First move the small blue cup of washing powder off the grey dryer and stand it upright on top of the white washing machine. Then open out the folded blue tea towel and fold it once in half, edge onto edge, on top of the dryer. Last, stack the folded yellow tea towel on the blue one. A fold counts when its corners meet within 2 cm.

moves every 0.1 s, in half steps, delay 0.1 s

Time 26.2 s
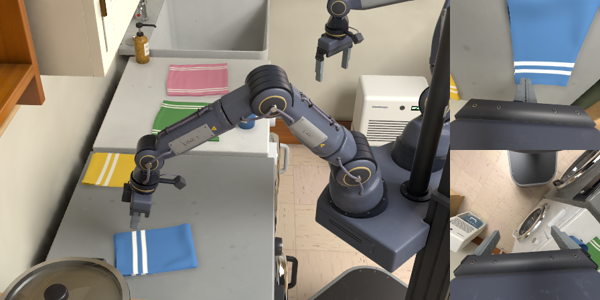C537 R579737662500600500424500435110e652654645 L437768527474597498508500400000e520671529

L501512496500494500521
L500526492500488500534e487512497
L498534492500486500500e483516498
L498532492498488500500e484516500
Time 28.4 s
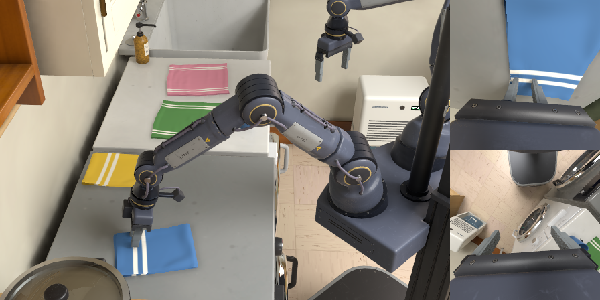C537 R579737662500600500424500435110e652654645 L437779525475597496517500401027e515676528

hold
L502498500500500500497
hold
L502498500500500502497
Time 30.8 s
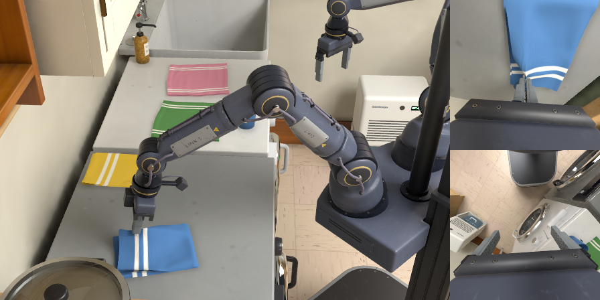C537 R579737662500600500424500435110e652654645 L439768523475597496517500401002e521670527

L502498501
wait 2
L502498500
hold
L506492499
R504498499500498502500 L527462500
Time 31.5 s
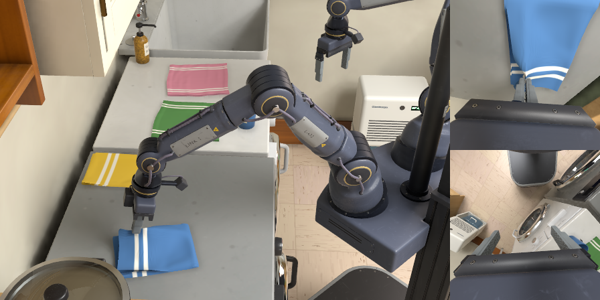C537 R579737662500600500424500435110e652654645 L439768523475597496517500401002e521670527

R504498499500492502486 L548428501499500502500
R504500501501480504500 L554410504499500504500
R502500501501468506475 L551414508499500506500
R500500500504462507500 L548416511499500506500
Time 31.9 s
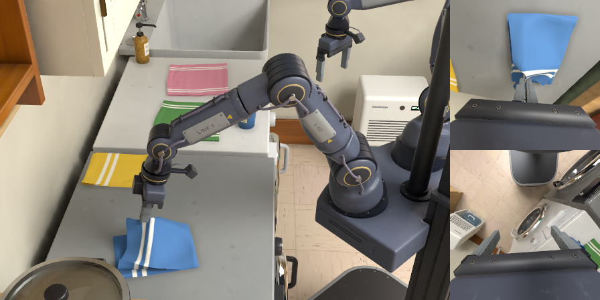C537 R580737662499600500428499430110e653654645 L446756523473596495517500401002e531663528

R500498500504462507474 L548418511499498506500
R500498500504462507500 L548414511499498506500
R500498500502462508489 L548416511499500506500
R500500500502460508500 L548416511497500507500
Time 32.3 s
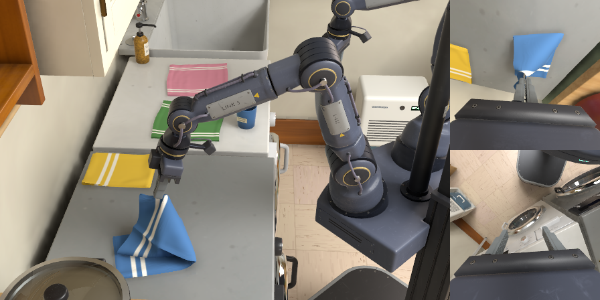C537 R579736662493600502453498412066e656654645 L457737526467594494518500402002e551653529

R501498498504460507488 L548414511497500507500
R501498498504462507500 L548414511499500506500
R501498498503462505489 L547414509499498506500
R500500500503462505500 L546416514499498506500
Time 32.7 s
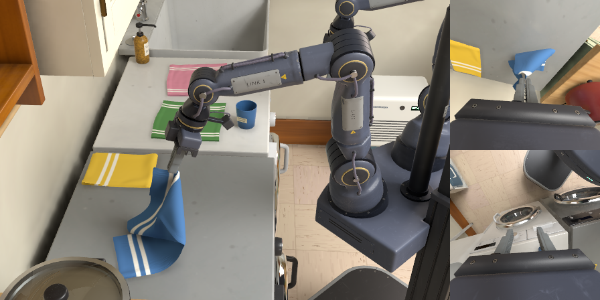C537 R579736662488599501480498402043e658654644 L466720528463593493518500402002e567650529

R500500500502462508492 L545416518499498506500
R500498498502464508500 L545422526501496506500
R500498498502464508500 L546422538503492505500e551500507
R501498498501470504500 L544428557508484506500
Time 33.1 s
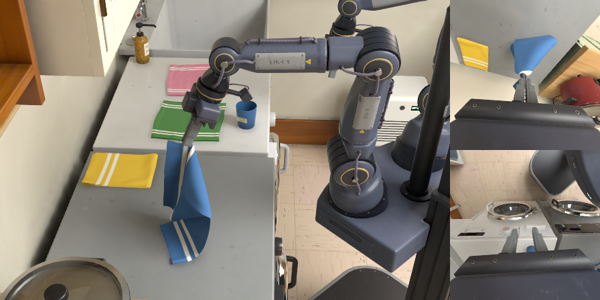C537 R578736662483599499507500400030e660654644 L475703533459591492521501402002e579650530

R502500500499474504500 L543434576512476505500
R501500498499476504500 L541440587514474505500
R501498498499478504500 L540440591514474505500
R501498498499478502500 L538444590514474505500
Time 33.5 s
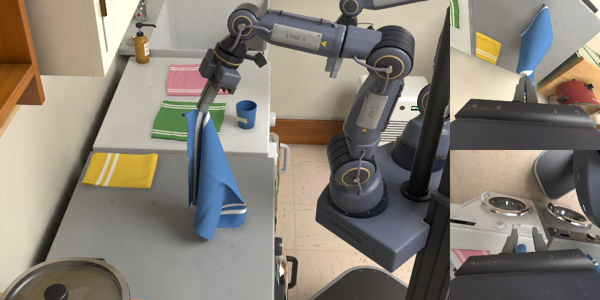C537 R578736661481598495524500403030e661654644 L483691547456590492534508406002e583650531

R500498498499478502500 L538442592514472505500
R500500498499478504500 L538444590514472505500
R501498498499476504500 L538442592514472505500e480494519
R501498498499476504500 L538444590514474505500
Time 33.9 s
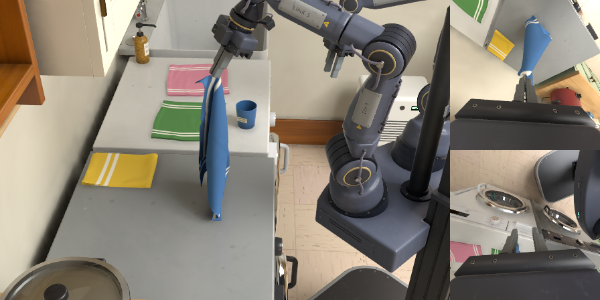C537 R578736661479597491541500409030e661654645 L492678568454589491553519417002e581649534

R501498498499478504500 L538444592515474505500
R501500496499478502500 L532452583516474507500
R501500496499480502500 L521466565514476505500
R501498498499486502500 L493506516509484504500
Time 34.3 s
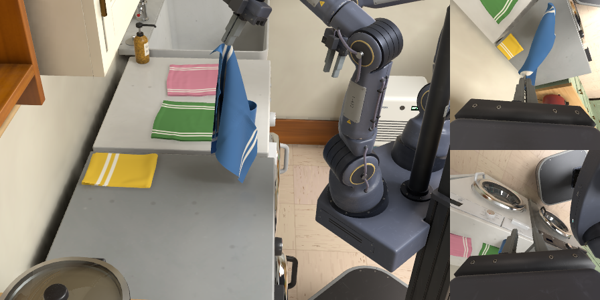C537 R578736661479597486555500417030e661655646 L498667586453588491567529432002e574648541

R501498498 L465548465
L448570434
L444574429
L445574431
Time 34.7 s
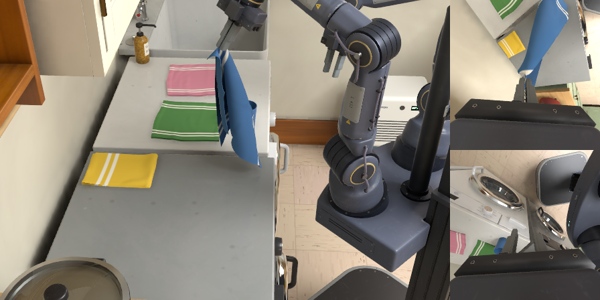C537 R578736660479597485559500419030e661655646 L492675581452587491570532436002e575649536

R499500496 L447572432498500500500
R486506475500498500500 L444572429495500497500
R470512450499494502500 L443572431495498495500
R455518430499490502500 L441572432492498494500
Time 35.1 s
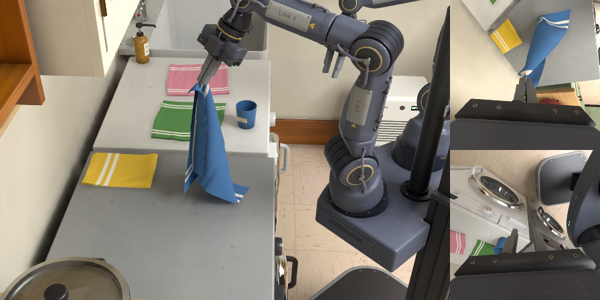C537 R577737659479597485559500419030e660655646 L481690567453588490570530435002e575649534

R448522420499490502500 L439572432490496492500
R445524416499490502500 L439568434490496492500
R445524414497490503500 L439568434492496492500
R447522414497488503500 L439570434492498492500
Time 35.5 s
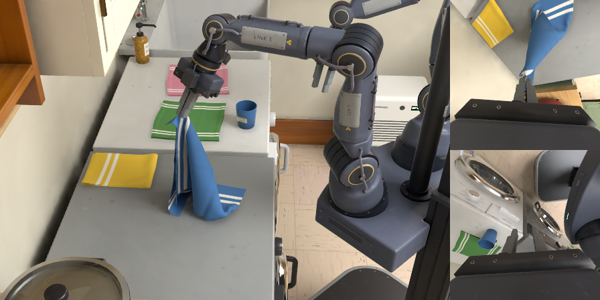C537 R565742641479596482565500424030e648656651 L466707552459590483573521435002e561651532

R447522414497488505500 L439570434490498492500
R445522416497490505500 L441570434490498492500
R445522414497490503500 L441568434490496492500
R445522414497490503500 L439570434490496492500e419542472
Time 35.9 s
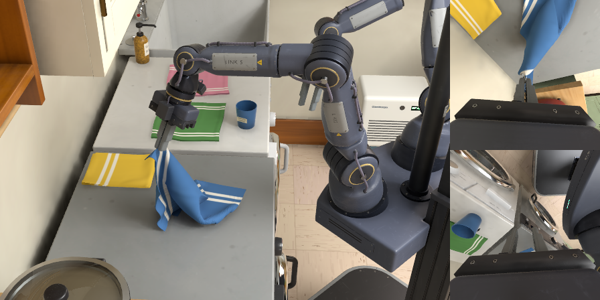C537 R553747624478595478571500430030e634659651 L453722538466591476575512435002e545656527

R447522416497488505500 L440568436490498492500e421548471
R447524414497488505500 L441570434490498492500e422554473
R451522421499490502500 L447564439490498494500
R470514450499494502500 L466540461493498496500
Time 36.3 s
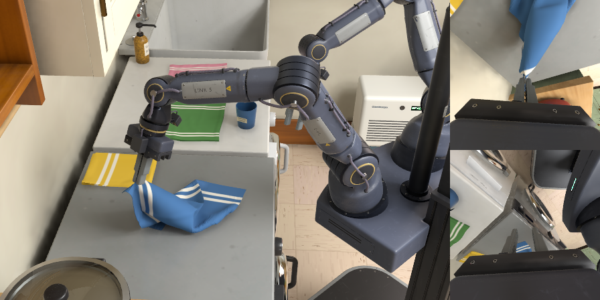C537 R543751608478594475576500435030e622662649 L442735527471591470577503436002e532664523

L488512484
R504496501
hold
hold
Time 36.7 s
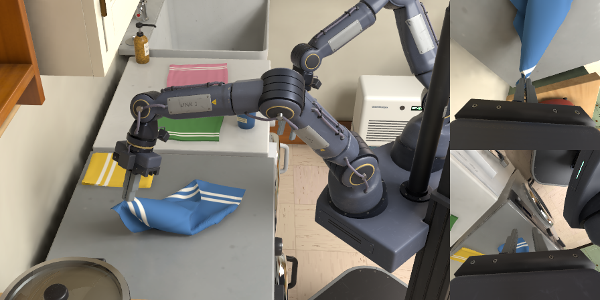C537 R539753602478594474578500437030e616663647 L437741521473591467578500437002e527668521

hold
R475510473502492500500
R448522446505484497500
R435532431509476494500
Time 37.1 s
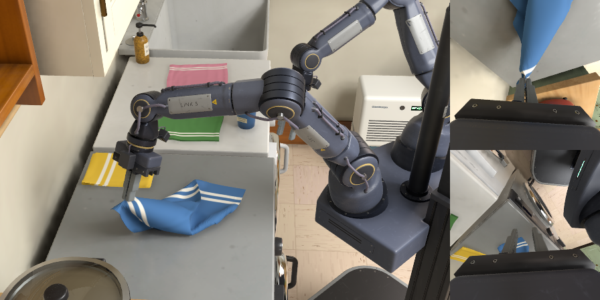C537 R537754600479594473579501438030e613664646 L437740521473591467578500437002e527668521

R435530431509472496500
R435528431509470496500
R435528431509472496500
R435530433510472498500
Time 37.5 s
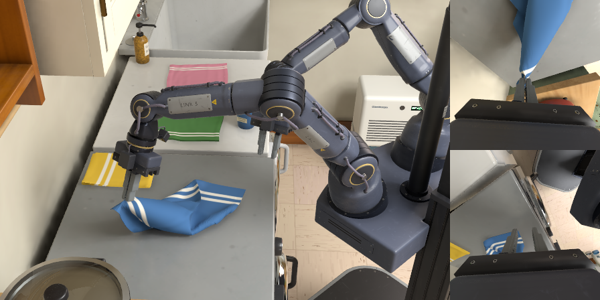C537 R523760586488596476589500455030e594674636 L437741521473591467578500437002e527668521

R435532433508474498500
R438536437504484499500
R440540438
R462526462
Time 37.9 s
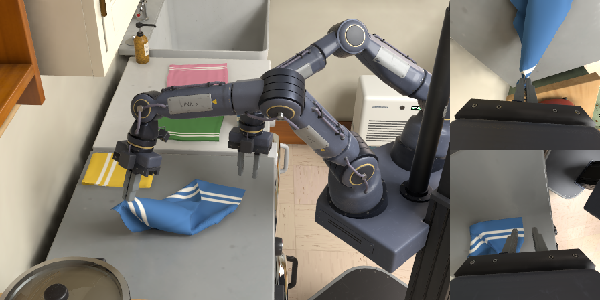C537 R509767572494598480596500471030e579689621 L437741521473591467578500437002e527668521

R486508485500500502500
hold
hold
hold
